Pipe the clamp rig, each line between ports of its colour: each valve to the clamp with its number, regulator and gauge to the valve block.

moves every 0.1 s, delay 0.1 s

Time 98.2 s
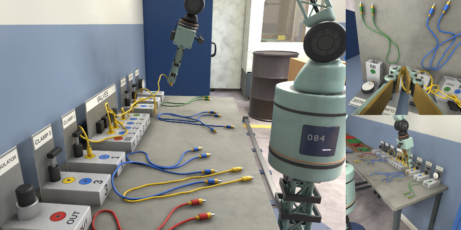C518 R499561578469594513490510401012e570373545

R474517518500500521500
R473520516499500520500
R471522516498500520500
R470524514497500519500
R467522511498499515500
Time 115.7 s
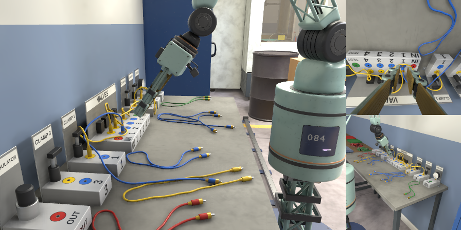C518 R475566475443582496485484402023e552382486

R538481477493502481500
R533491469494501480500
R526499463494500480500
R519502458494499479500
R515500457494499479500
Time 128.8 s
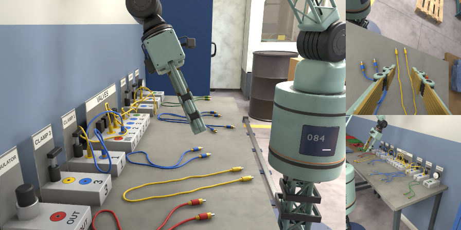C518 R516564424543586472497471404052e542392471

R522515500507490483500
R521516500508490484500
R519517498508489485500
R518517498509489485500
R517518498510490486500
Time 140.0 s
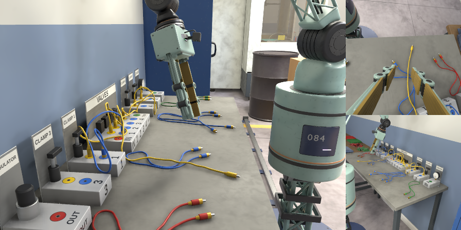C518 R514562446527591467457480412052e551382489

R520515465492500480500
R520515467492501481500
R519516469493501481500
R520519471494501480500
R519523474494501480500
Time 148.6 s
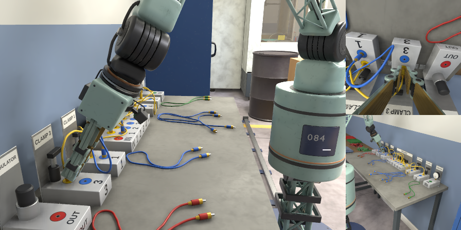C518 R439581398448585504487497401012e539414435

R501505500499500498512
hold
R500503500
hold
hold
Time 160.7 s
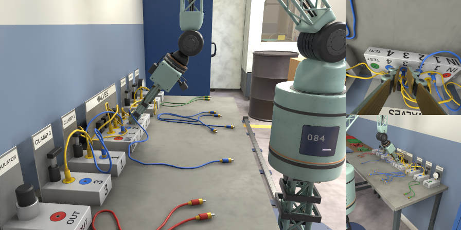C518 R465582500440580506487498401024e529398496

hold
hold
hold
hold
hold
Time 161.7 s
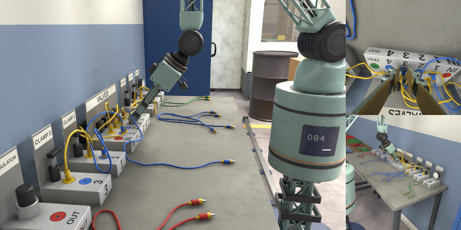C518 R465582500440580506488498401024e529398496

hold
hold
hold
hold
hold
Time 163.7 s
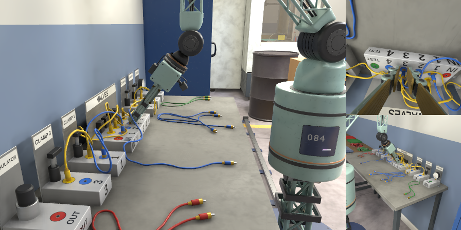C518 R465582500440580506488498401024e529398496

R508490498
R517479497
R528467496499501499500
R533464497497501496500
R537464496495502492500
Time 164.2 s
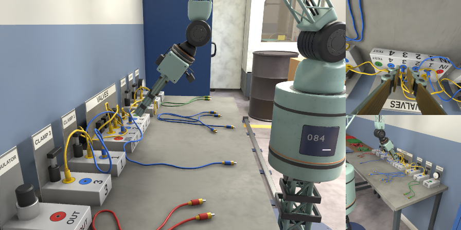C518 R473573499440580506487497401024e538391495

R537467495494503489500
R537475488493502485500
R538482479493500482500
R536490471493498480500
R531496466493497479500
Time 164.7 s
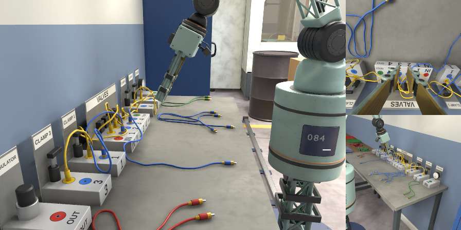C518 R492559492459591498483490402024e565372499

R527500464494496479500
R522500462494496479500
R520501461495496479500
R518503463495495479500
R518505465495495479500
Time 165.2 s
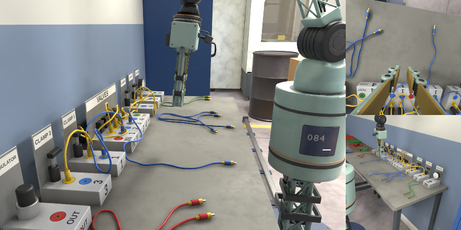C518 R505560474492599489485488402024e568371495

R518505467495496479529
R517508469496496479500
R517509470497495479500
R516510471497495480500
R516511473497496480500
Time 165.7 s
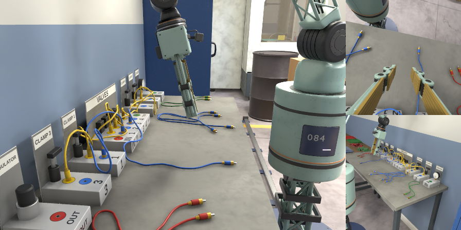C518 R514564458527595487489490401052e554380487

R517511474498496479500
R517513475499496479500
R516515476500496479500
R517518478500496479500
R516521480500497479500
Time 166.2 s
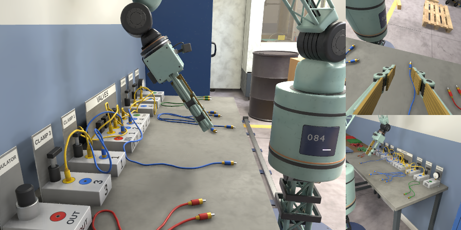C518 R523570445558581491494493400053e535398474

R518521483501497480500
R517520488501498481500
R514520492502498482500
R509518496501499485500
R507515497501499489500
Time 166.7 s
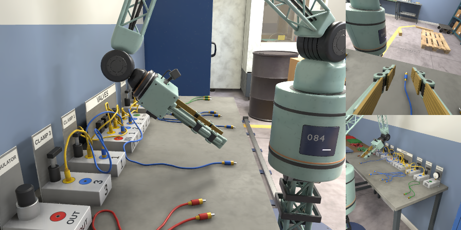C518 R531580438582558497498498400053e516423461

R507511499501500493500
R506509498501500496500
R504505499
hold
hold
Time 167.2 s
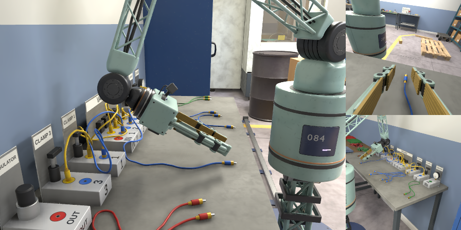C518 R534584437587550499499500400053e509435457

hold
R502505496500502500473
R503510493500504500500
R504515492500505500500
R503516494499504500500
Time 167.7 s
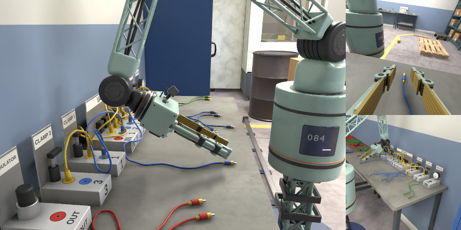C518 R535587435587550496495500400042e508436457

R501516496499503500500
R499514499
R500510500
R500507500
R500504500
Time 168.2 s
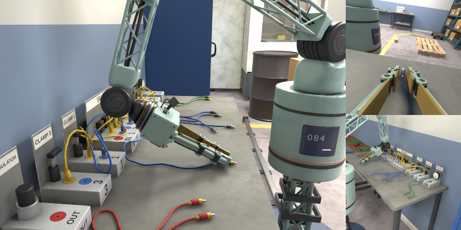C518 R535594434587549493492500400026e505443457

hold
R500501500500500501490
R500501500500500501490
R500501500500500501490
hold
R500501499500500500484
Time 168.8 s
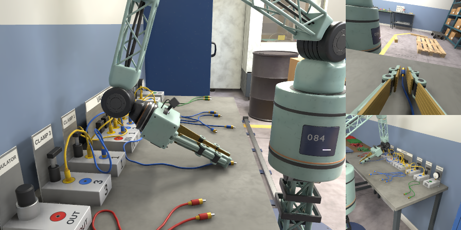C518 R535594434587550493492500400017e505443457

hold
hold
hold
hold
hold
R498488499500500503500
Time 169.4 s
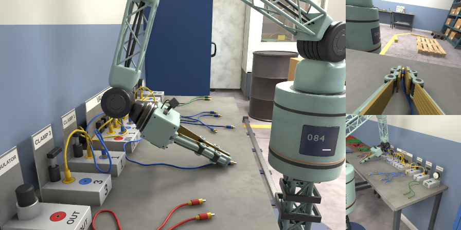C518 R535594434587549493492500400012e505443457

R495475497500500506500
R489464494501500512500
R482462490502500516500
R475464487502500518500
R471468485502500519500
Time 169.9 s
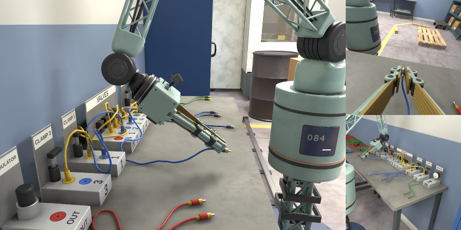C518 R529580431576564493491500400012e516425459

R469473484502501518500
R469477484502501519500
R468480483501501520500
R470481481501501520500
R471484482502501520500
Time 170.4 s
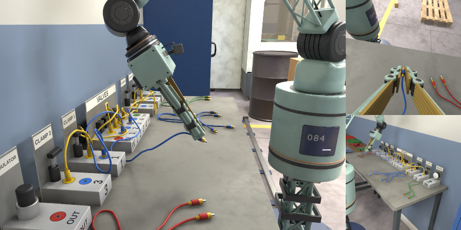C518 R513567423551586495490500400012e535403460

R471487483502500521500
R470490483502500521500
R470492483502501521500
R470494481502501521500
R473495480501500521500
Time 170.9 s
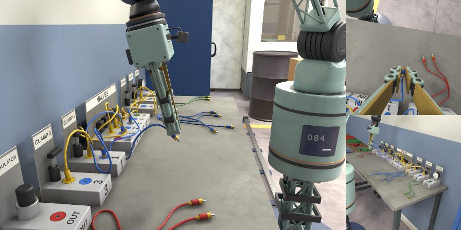C518 R497561414520598498489500401012e550392457

R473497480502500521500
R472502480502501522500
R472506480502501521500
R474508481501500520500
R476511484501500518500
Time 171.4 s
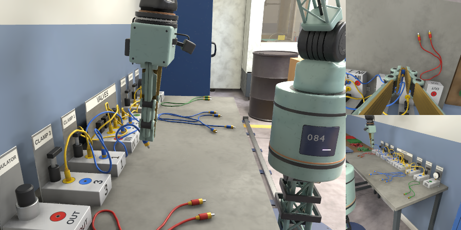C518 R484560405489599501488500401012e558389451

R479513487501500516500
R482514489501501515500
R483513490501501514500
R483513490501500513500
R482514493502500512500
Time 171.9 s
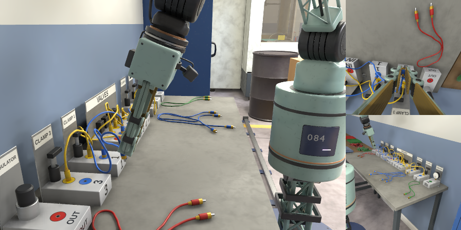C518 R472566397462593503487498401012e559393442

R481514496502500512500
R477515498501500510500
R470517501500500507500
R465517503
R468513504
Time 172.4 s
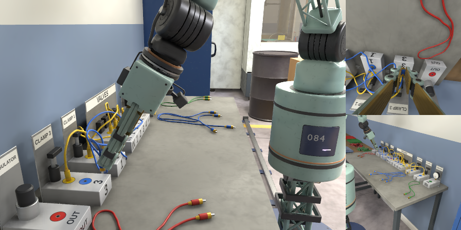C518 R460574396450586505487498401012e554402434

R475508504
R484504503
R491501502
hold
hold
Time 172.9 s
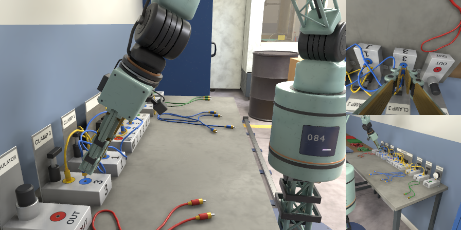C518 R451576397449586504487497401012e547407435

R500501501501500501500
hold
hold
R500500500
R500501500
R501504499
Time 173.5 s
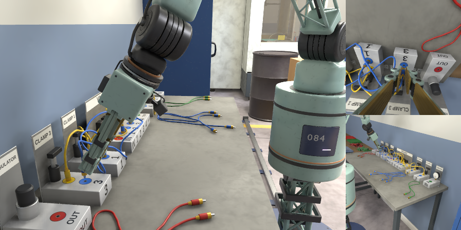C518 R450577397448585505487498401012e547407435

R501506499
R501507500
R500507500
R500506500
R500506500
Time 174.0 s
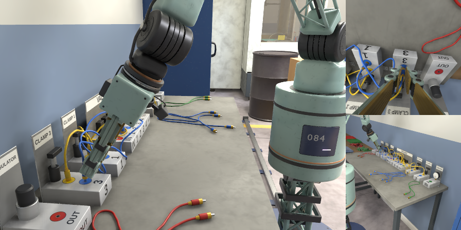C518 R451579397448585505487498401012e546409433

R500507501
R500509501
R499510501
R499510501
R500507501
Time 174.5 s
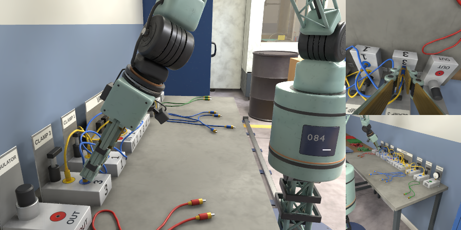C518 R451581397447585505487498401012e545410433

hold
hold
R501505501500500498514
R502503501500500498511
hold
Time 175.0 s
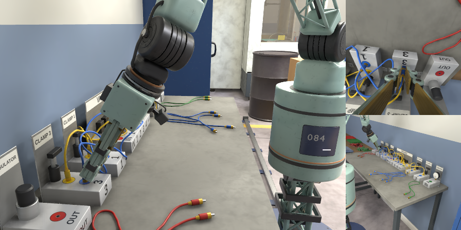C518 R451581397447585505487498401012e545410432

hold
hold
hold
hold
hold
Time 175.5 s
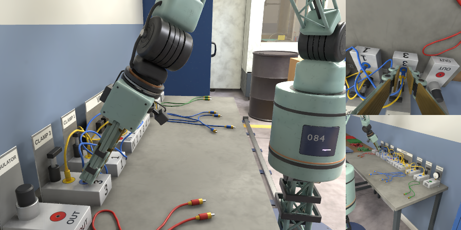C518 R451582397448586505487498401023e545410433

R507489499
R514477498
R521467497500500498500
R521468497500499495500
R518475498501499492500
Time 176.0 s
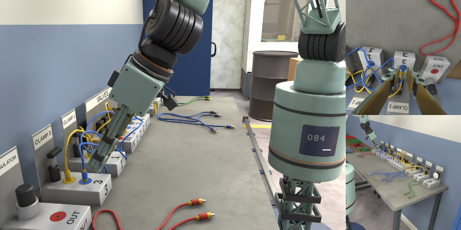C518 R457572396449586504488498401023e551404435

R514483499501499490500
R512491499501498489500
R513491500501498488500
R514489500501498487500
R516490498501497484500
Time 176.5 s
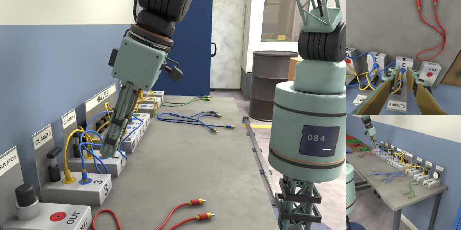C518 R465564396464593504490501400023e556396440

R519489496501497482500
R523488495501496480500
R525490494501496479500
R527492494500496479500
R528496494500496478529
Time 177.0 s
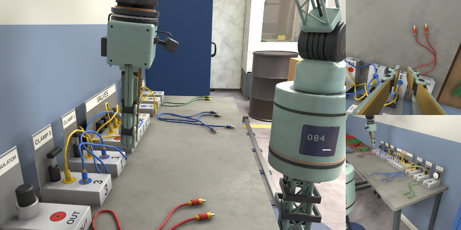C518 R476558393493600505498505400023e554396443

R527501494501496478500
R525507493501496478500
R523512492501496478500
R521515493501497478500
R519518494501497478500
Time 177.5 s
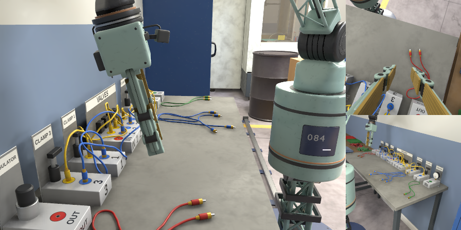C518 R489560390527596508507506400052e545405440

R519519495501496478500
R518522495501496478500
R517524495501497478500
R516524497501497478500
R515524498501496479500
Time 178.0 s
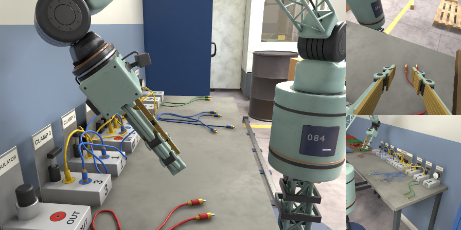C518 R499570387558581513516505401052e529428431

R515524499501497480500
R514524499501498482500
R511522500501498485500
R510518499500498489500
R508514499500499493500
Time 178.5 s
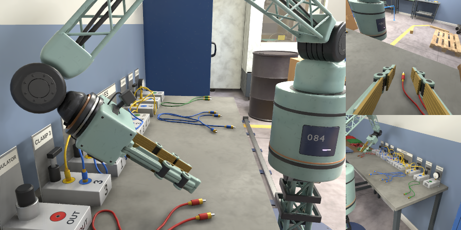C518 R505581386577561518522501403052e517454424

R505510500
hold
R501502500
hold
hold
R501509500500500500473
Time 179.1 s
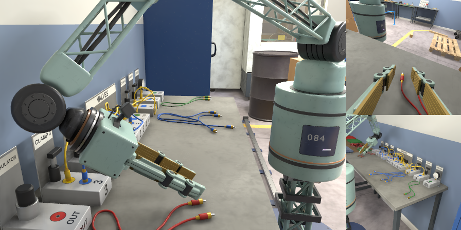C518 R507585386580557519523500403052e515460422

R501518500
R502521500
R502515500
R502510500
R500508500
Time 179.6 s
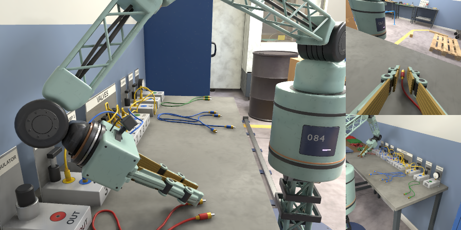C518 R508592386580557519523500403025e514465421

hold
hold
R500500500500500500475
hold
hold
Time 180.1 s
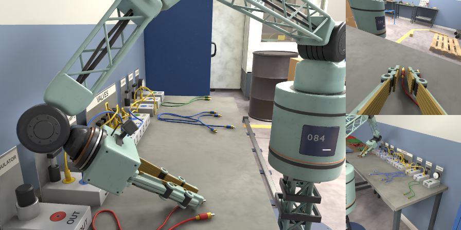C518 R508594386580557519523500403025e513467421

hold
hold
hold
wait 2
R499488503498501502500
R498476507496503504500
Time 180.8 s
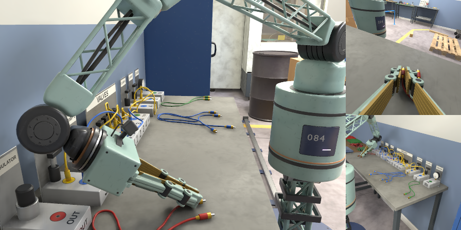C518 R508594386580557519523500403011e513467421

R496468514494506508500
R495469518492508510500
R493470523492509512500
R491472527492509513500
R490474529493510515500
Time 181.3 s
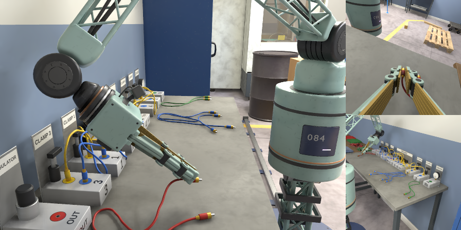C518 R506580393573568504513491401011e518440435

R490476531493510516500
R490476532494510516500
R489477533495510517500
R490479533497510517500
R490481533498509518500
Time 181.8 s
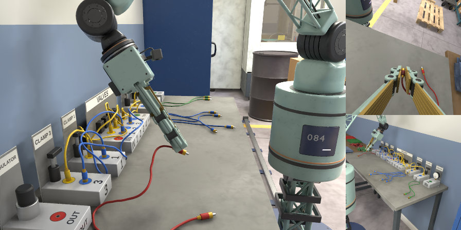C518 R501568409551584481498479402011e530408459

R490484533499508518500
R491485533500508518500
R491487533501508519500
R490489532502507519500
R489490532503507519500
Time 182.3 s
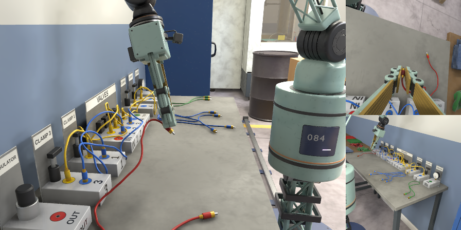C518 R496560426518594471489472404011e549386476

R488492531504507519500
R488493531505506520500
R485496529507506520500
R483499528508506519500
R479504527509505518500
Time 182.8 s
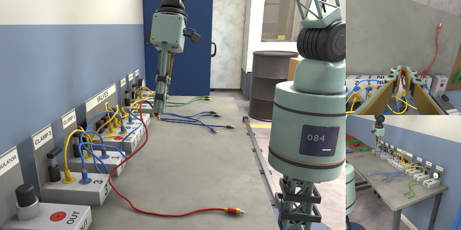C518 R489555443483595475488473405011e564375485

R476508526510504518500
R475514525512504518500
R474521523513503517500
R468522519514502517500
R467527514513502515500
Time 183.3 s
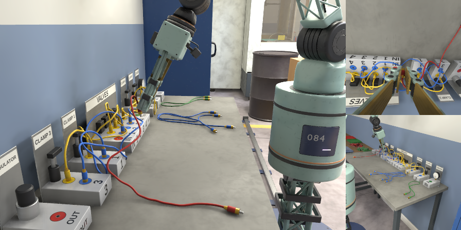C518 R477558457454588492488485402011e562376480

R468531509510502510500
R472532505506501506500
R478529502
R485524499500500501500
R491516498
